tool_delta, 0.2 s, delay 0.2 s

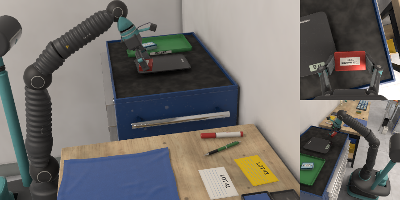R -45 573 1430, 42 91 -4, -8 -1 -100, 79. Camera 1605, -3 45 89, 100 6 0

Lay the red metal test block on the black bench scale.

R524437510505500489490
